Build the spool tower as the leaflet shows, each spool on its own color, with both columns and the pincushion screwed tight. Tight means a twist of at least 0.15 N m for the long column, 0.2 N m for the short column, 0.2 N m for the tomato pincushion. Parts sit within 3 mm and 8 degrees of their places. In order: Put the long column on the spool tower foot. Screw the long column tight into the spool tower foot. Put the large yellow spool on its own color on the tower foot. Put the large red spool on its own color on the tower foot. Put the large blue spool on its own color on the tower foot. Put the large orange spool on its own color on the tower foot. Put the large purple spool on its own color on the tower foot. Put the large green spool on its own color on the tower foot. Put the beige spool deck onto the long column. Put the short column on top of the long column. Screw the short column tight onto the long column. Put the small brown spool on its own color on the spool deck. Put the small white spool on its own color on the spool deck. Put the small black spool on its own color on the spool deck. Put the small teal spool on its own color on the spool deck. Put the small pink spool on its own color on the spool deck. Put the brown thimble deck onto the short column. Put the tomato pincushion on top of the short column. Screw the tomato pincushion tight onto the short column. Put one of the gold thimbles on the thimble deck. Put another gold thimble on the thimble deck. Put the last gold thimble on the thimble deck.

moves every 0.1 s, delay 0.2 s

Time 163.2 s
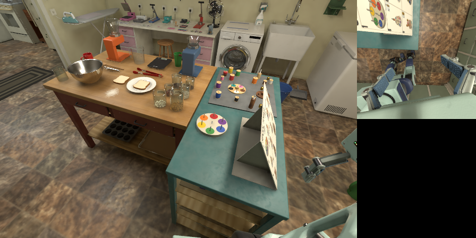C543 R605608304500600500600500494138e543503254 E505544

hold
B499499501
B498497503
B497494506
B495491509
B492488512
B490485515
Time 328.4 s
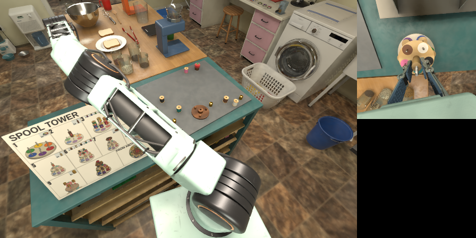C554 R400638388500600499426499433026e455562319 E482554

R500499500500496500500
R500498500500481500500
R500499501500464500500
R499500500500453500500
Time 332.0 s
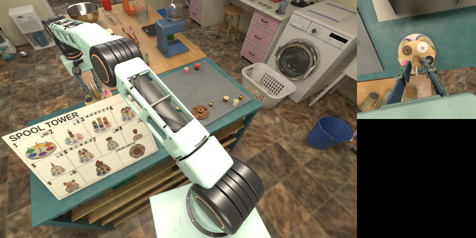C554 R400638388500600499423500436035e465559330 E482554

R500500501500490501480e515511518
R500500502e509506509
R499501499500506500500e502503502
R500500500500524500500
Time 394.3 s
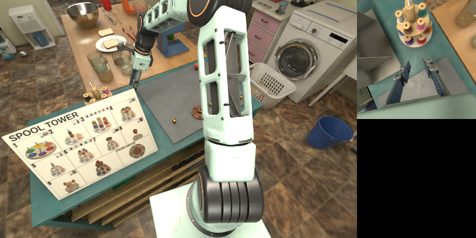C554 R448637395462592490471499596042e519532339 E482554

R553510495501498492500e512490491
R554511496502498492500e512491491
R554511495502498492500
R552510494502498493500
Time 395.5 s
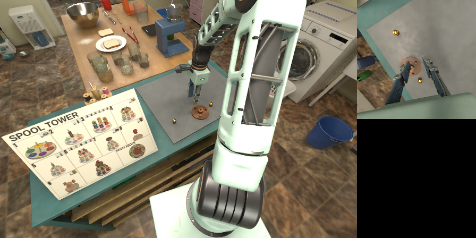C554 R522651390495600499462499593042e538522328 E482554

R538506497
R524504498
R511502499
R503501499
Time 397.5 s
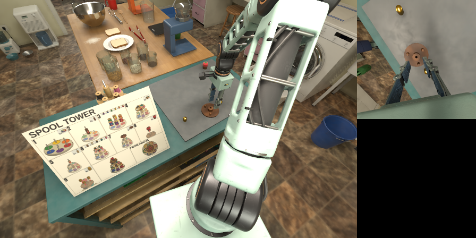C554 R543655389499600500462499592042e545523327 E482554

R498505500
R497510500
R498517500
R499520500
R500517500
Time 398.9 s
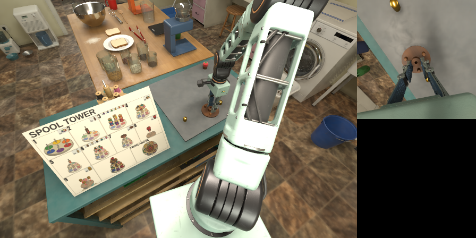C554 R542665389499600500462500592026e545528333 E482554

R497478501
R494474501500501500500
R492477501
R492484501499501500500
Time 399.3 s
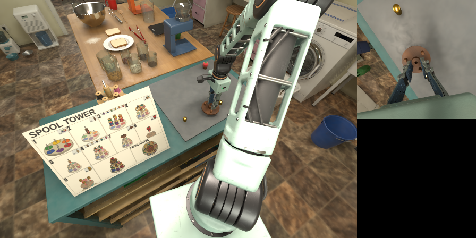C554 R541657389499600501462499593025e544524328 E482554

R496493501
hold
R500500500
hold
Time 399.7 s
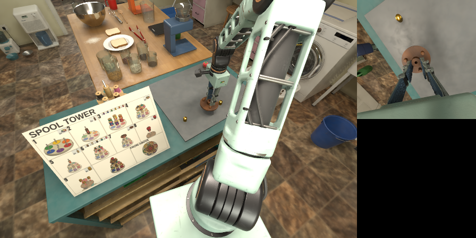C554 R539653390499600500463500593025e543522327 E482554

R498498500
R492491502500502500500
R483483504500504500500
R471476507500507500500
R462474509500510500500
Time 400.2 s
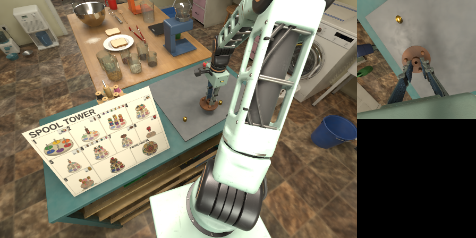C554 R537651390499600500464500593025e542521326 E482554

R457477510500512500500
R455481509500514500500
R454484510500515500500
R452485510500515500500
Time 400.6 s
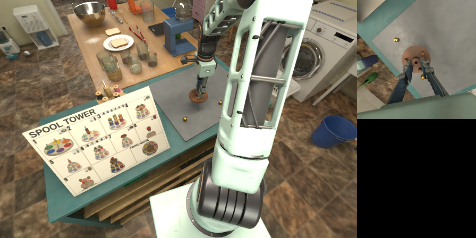C554 R522641393500600500478500598025e533518324 E482554

R452487509500515500500
R451487508500515500500
R452487506500515501500
R451486505500515501500
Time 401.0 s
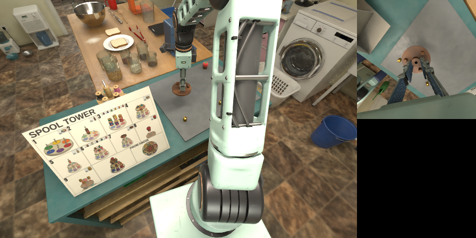C554 R498633397500600500504500600025e520519325 E482554

R451487503500515500500
R451488502500515500500
R452488501501515501500
R452488499501515501500
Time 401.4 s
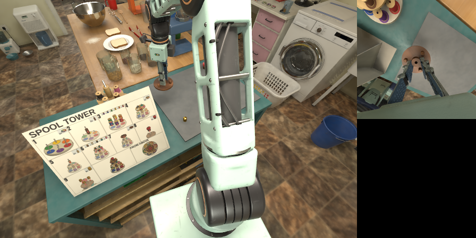C554 R479628399500600500524500597025e512521326 E482554

R451488497500515500500
R450488496500515500500
R450488494500515500500
R452488492500515500500
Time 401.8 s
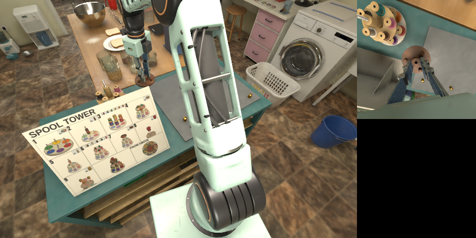C554 R455622398500600500549500587025e498525327 E482554

R453487492501513501500
R452487492501512501500
R453488492500509501500
R455491494500506500500
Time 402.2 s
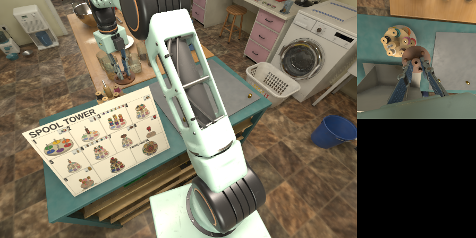C554 R434616394500600501566499575025e486531326 E482554

R465499495500504500500
R475505496
R487508498
R496509500
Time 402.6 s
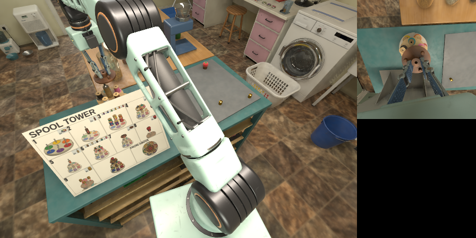C554 R416614391501600500573499569025e476541327 E482554

R500506500
hold
hold
R501501500
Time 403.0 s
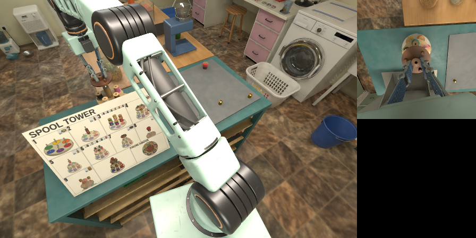C554 R414617390500600500573500569025e475542327 E482554

R502503501
R502506501
R501509501
R500506500
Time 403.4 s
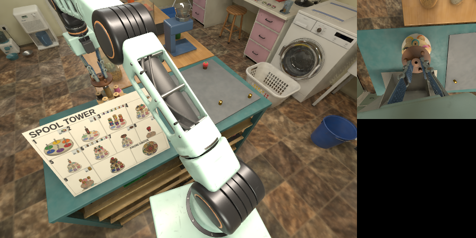C554 R414618391500600500573500569025e475541328 E482554

R500502500
R500500500
hold
R500501500
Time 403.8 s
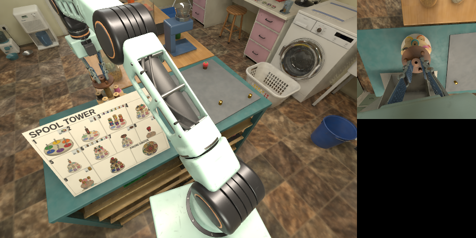C554 R414620391500600500573500569025e475542328 E482554

R500508500
R499516500
R499517500
R499514500
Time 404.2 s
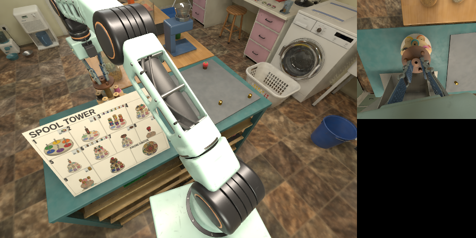C554 R414622391500600500573500569025e475542328 E482554

R500508500
hold
hold
R500499500500500500514
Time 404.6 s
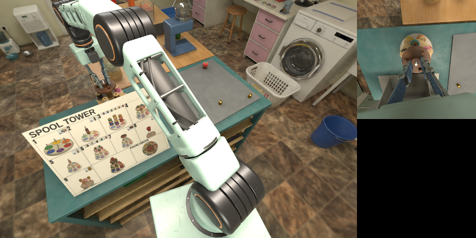C554 R414627391500600500573500569025e475543329 E482554

R500497500500500500505
R500491500
R500483501
R504478503500501500500
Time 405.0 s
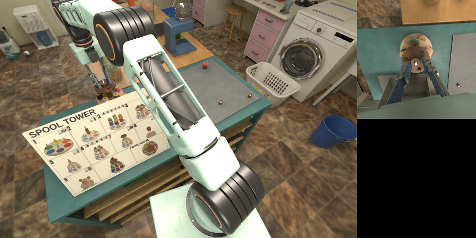C554 R414625391500600500573500569031e475543328 E482554

R512476508500501500522
R525481517501501501500
R537490524502503502500
R543500526503504503500
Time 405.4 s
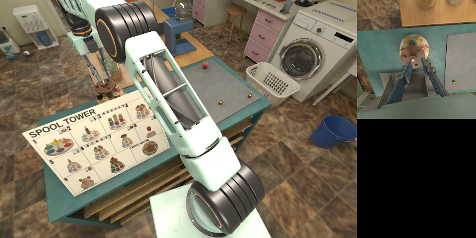C554 R420616395499600501573500568042e479539329 E482554

R544506527504505503500
R544510529505507503500
R542512530505508504500
R542513530506508504500
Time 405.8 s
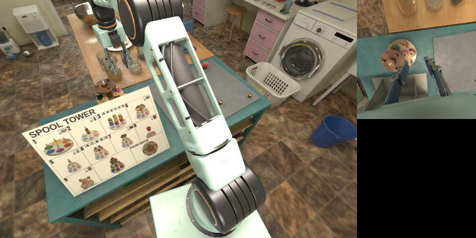C554 R436617406495600506578500563053e487534330 E482554

R543512530507508504500
R543512529507507504500
R544513530507508503500
R543513529506508503500
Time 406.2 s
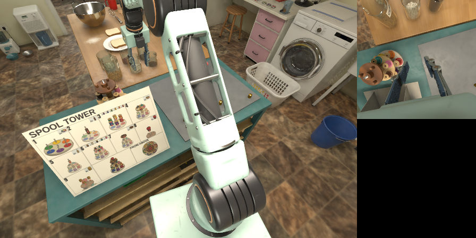C554 R455623419490598516585500553053e498530332 E482554

R544512529507508503500
R545512530507508503500
R544512529507508503500
R544513528508508503500
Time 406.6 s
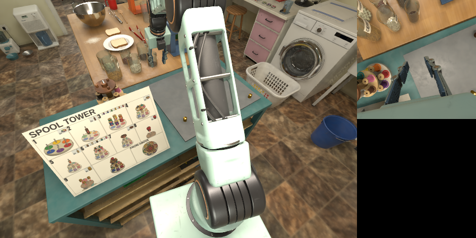C554 R474628433488596527591500542053e506530335 E482554

R545512528508508502500
R544511528507508502500
R543512529507508502500
R543512530508508501500
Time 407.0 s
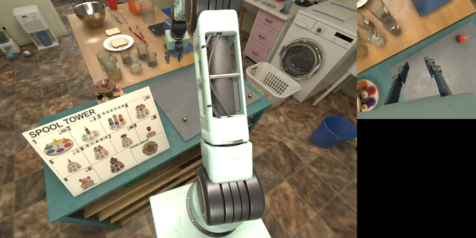C554 R494634446488592538595500531053e515533340 E482554

R544513529508508501500
R544512529508508501500
R543512529508508501500
R543512529507507501500
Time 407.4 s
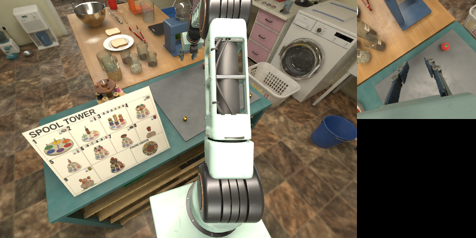C554 R513640459491587549598500519053e523540345 E482554

R543513528505505500500
R541516526504503500500
R536518522503502500500
R524518515502502500500
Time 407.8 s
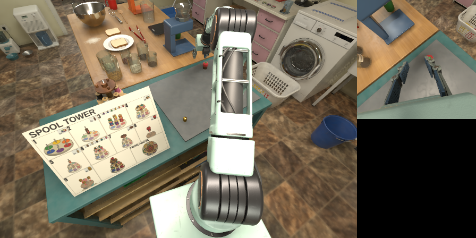C554 R534646473495582557600500510053e533555353 E482554

R510515508
R503509503
hold
hold
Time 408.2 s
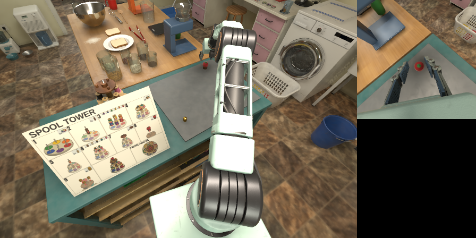C554 R541652478495581559600500508053e537563355 E482554

hold
R500510498
R500519497
R500522498
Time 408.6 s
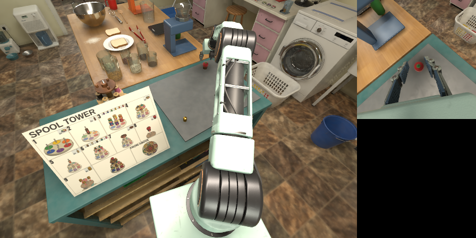C554 R541653478496581559600500508052e537564355 E482554

R500518499500500500474
R501512499
R501505500
hold
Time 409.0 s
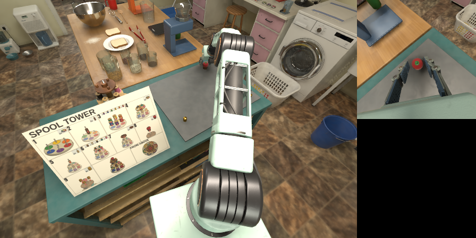C554 R541662477496581559600500508045e537568356 E482554

R500501500
R499495500
R498487498
R493480495500499500500
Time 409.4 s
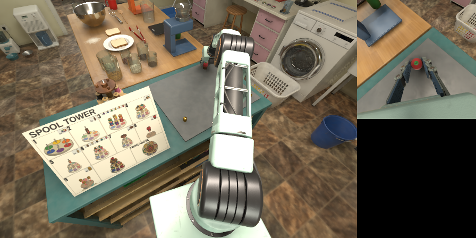C554 R541662477496581559600500508037e537568357 E482554

R487480491
R485485491500498500500
R488490492
R494495496
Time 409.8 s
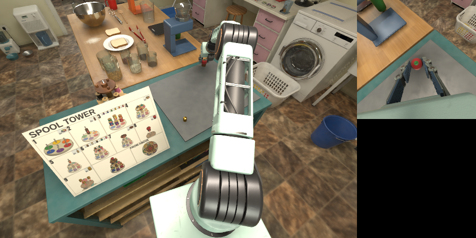C554 R537654474495581559600500509037e536561355 E482554

hold
R500500500
hold
R498499499500499500500
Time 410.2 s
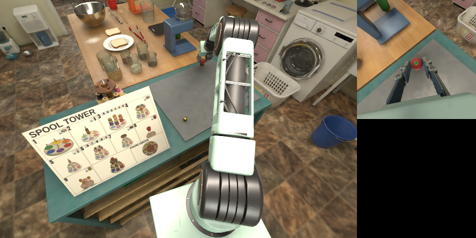C554 R535653473494581559599500510037e535557353 E482554

R489495494500498500500
R479489488500496500500
R467485481500491500500
R458484475500487500500
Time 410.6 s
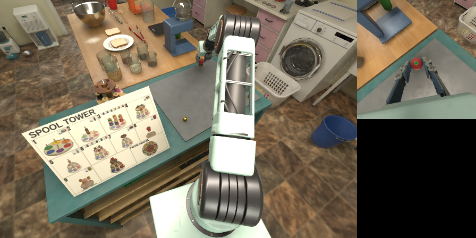C554 R531651471493581559599500512037e535555352 E482554

R457485473499485500500
R457485472499483500500
R458485473499481500500
R461485474499481501500
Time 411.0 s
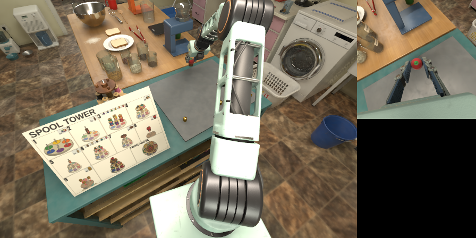C554 R512643458480581556594499535037e535541345 E482554

R459485474499481501500
R459485474500482501500
R458485475500482501500
R457484475499481500500
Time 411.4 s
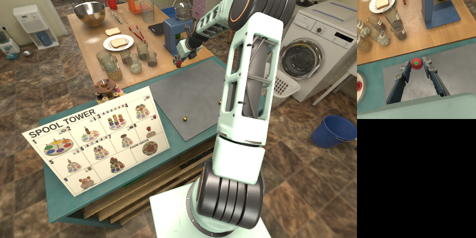C554 R496638447467581549583499556037e539536341 E482554

R457484474499481500500
R457484473500482501500
R458483473500482501500
R459484473499482500500
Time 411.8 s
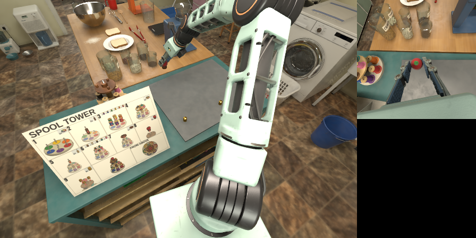C554 R475630434454581537561499579037e540532338 E482554

R459485473499482500500
R459485473500482501500
R460485473500482501500
R460486472500481500500
